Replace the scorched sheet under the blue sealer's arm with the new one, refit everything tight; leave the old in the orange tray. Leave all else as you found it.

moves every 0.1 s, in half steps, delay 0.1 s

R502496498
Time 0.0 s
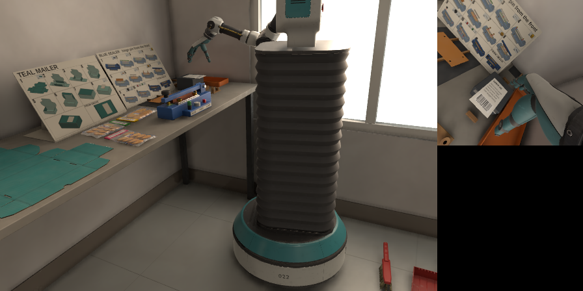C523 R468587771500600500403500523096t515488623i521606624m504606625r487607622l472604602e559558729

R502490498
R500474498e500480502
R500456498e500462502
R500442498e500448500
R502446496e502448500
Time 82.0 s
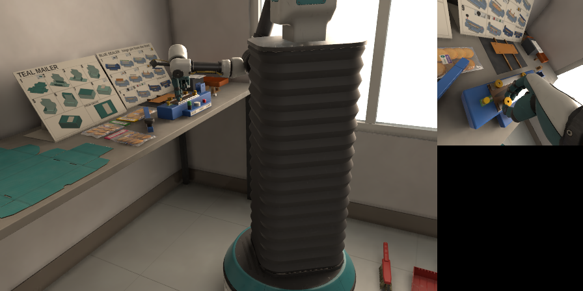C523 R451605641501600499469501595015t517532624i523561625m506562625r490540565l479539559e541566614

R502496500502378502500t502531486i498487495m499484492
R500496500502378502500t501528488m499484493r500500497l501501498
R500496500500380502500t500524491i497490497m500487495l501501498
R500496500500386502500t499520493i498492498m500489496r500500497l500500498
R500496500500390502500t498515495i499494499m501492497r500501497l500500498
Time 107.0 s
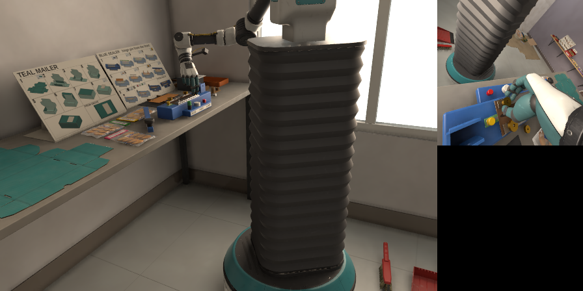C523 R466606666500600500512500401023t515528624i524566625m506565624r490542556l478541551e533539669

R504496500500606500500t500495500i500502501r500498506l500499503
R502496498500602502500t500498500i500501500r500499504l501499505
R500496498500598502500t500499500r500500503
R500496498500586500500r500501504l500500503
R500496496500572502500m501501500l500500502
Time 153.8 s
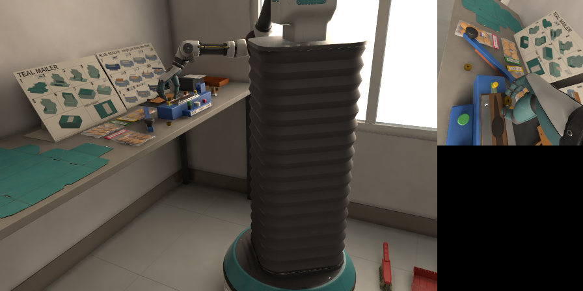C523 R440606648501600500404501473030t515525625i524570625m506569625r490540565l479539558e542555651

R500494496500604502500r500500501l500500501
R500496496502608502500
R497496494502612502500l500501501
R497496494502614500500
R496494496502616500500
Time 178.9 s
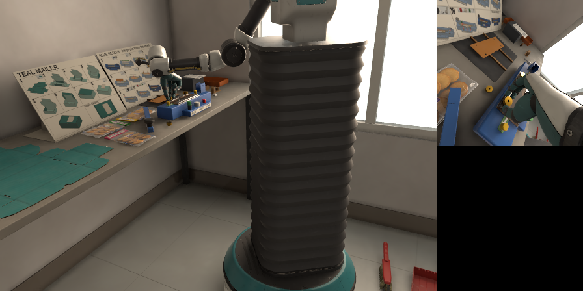C523 R439606647499600500547501588016t515532623i523563624m506564624r490540565l479539559e507552613

R504492500t503527488i498487495m500488495r500500497l501500497
R506494499500502500500t503526489i498487496r500500497
Rt503525490m499489496r500500497l501501498
R504492500t502522492i499489497m499491497r500500497l501501498
R504494500500492498500t502523491l500500498
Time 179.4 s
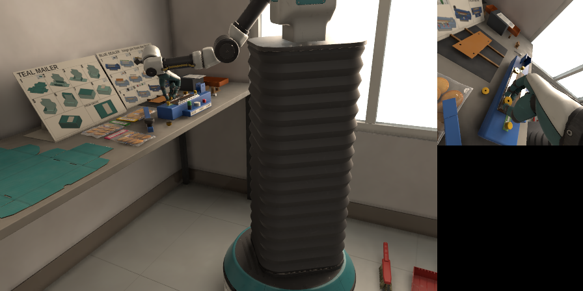C523 R439605647500600500554500584013t516534623i523562624m506562623r490541562l479540556e505551613

R504494500500456500500t502526489i498487496m500490496r500500497l500500498
R504494500500416500500t502524490i498489496m500491496l500500498
R504494500500392500500t502521492i498490497m500492497r500501497l500501498
R502494500500386500500t502519493i498491497m500493497l500501498
R502496500502384500500t501518493i498492497m500494497
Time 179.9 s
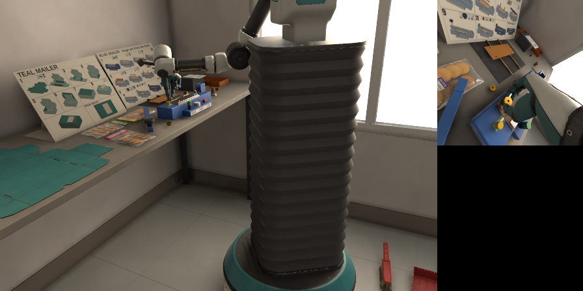C523 R439605647500600499491501600013t516534623i524562625m506562624r490541557l479541552e522560615

R502496500502384502500t501516494r500501499l500501499
R502494500502384502500t501516495i499493498m500495498
R500494500500384500500t501517494i499492497m500494498r499501499
R500496500500384500500t501520492i499490496m500493497r499501499
R500496498500384502500
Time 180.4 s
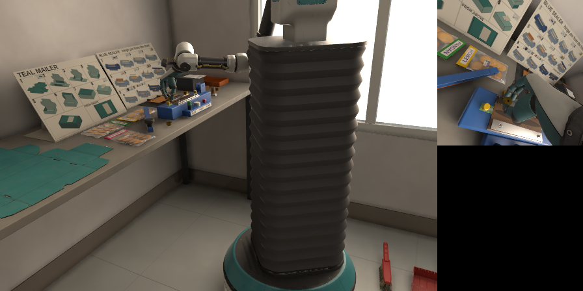C523 R440605647501600500412501548013t516533623i524562624m505562624r490542556l478542551e541563632

R500496498500388502500t501523492i498488497m500491497r500501500
R500494498500392502500t501526490i497487496m500489496
R498496498500396502500i497486496m500488496
R498496498498400502500t502523491i498487496m500489496
R498496498498402500500t501518494i499490497m501491497
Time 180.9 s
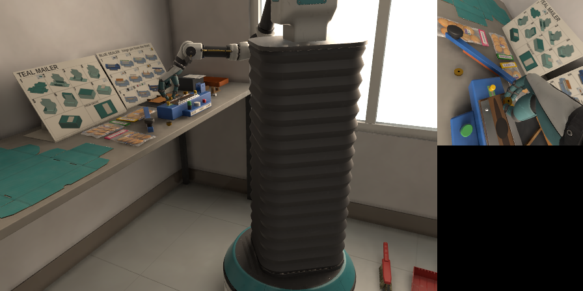C523 R440605648501600501408501460013t515534623i523561625m505562624r490543556l478542551e540554653

R498496498498402500500t501514495i499492497m501493497
R498496496500400502500t501510497i499494498m501495498
R500498496500396502500t501508498i499497499m500497499
R500498496500394500500t501505499i499498500m500498500
R500498498498396498500t500502500i500499500m500499500
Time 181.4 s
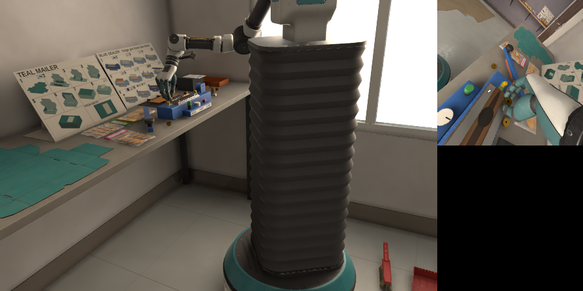C523 R440605648499600501471501404015t515532624i524561625m506562625r490543556l478542551e520547652

R500498496498402498500t499501500i500500499m500501500
R500498496500450498500t499499500i500502500m500502500
R502498496502520498500t499497499i500504500m500505500
R504498498502574500500t499495499i500507500m500505500r500498502l500499501
R508494499500598500500t499494499i500506500m500504500r500499504l500499503
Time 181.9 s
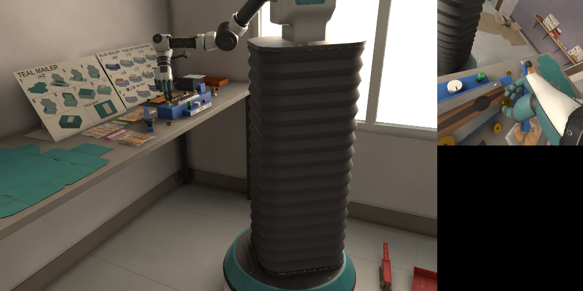C523 R439606647500600501489501401023t515528624i524565625m506567625r490542556l478541551e513545649

R506494499500606500500t500496500r500497505l501497504
R502496496500606502500m500501501r500499506l501498505
R500496496500602502500t501500501l500500503
R498496496500600502500r500501503l500500503
R498498496500598502500r500500502l500500503
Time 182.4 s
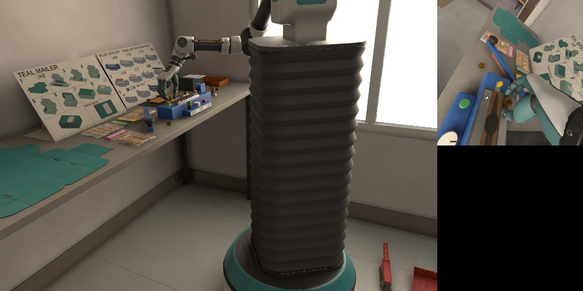C523 R440605647501600500417501445030t515524624i524569625m506569626r490540564l478539557e537552655

R498498498502598502500r500500502
R500496498502600502500
R498496498502604502500r500500501
R500496498502610502500
R498496498502614500500
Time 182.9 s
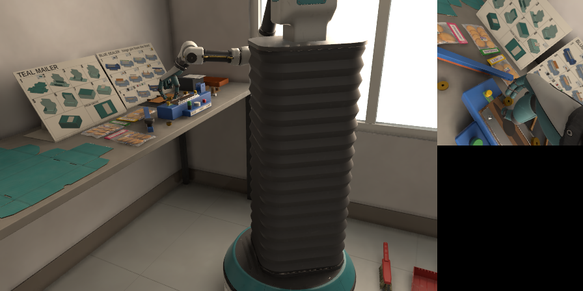C523 R440605647500600499404501528030t515524624i524569625m506569626r490540566l478539559e543562638

R498496498502616500500
R498496498504616500500
R500496498504616498500
R498496498502614498500
R498494498502616500500
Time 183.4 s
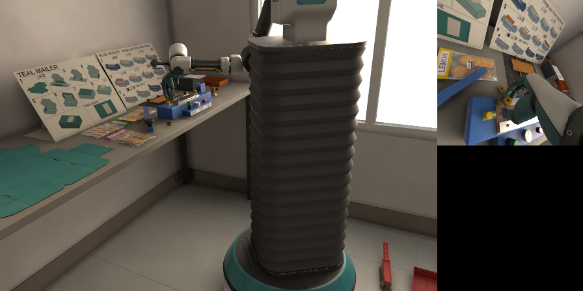C523 R440605647500600498470502595030t515524624i524569625m506569626r490540566l478539559e528562617

R500494500504614500500t500505500i500496501m500496500
R500494498504616498500
R500494498502590498500t500505500i499495500m500494500
R500492498502512498500m500498499
R504494500500434500500t501513497i499493498m500493498r500500499l501500499
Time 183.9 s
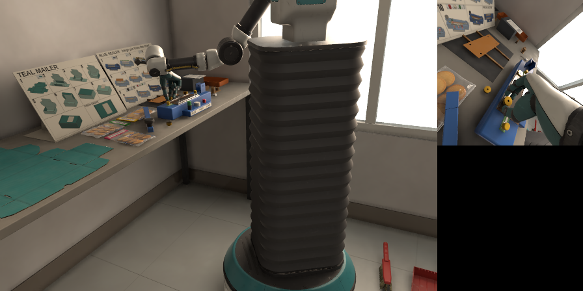C523 R439605647500600500540500592020t515529625i523565625m506564626r490540566l478539559e509553613

R506496499500394500500t502523492i499488496m500489495r500500497l501500497
R504494498502386500500t502524491i498487496m499488495
R502494500502386500500t501521492r500500497
R500494500500386502500t499517494i498489497m500492497r500500497l501501497
R500494500500386502500t498515495i499490497m501494498
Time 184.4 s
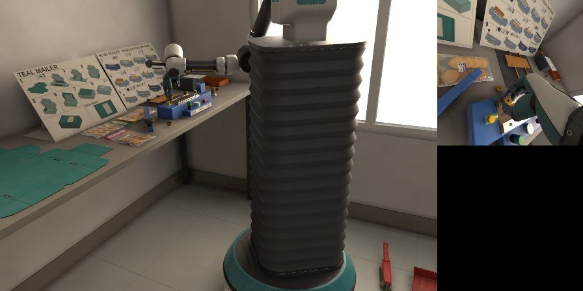C523 R440605647501600500449501586013t518533624i523563625m505560624r490540562l479539556e532563620

R500494500500386502500t498513496i499492498m501495499r500500497
R500494498500384502500t497510497i499494499m500496499r500501497l500500498
R500496498500386502500t498506498i499496499m500497499l500500498
R498496498498390502500t498504499i499497499m500498499r500501497
R498496498498396502500t499502499m500498499r499501499l500501499
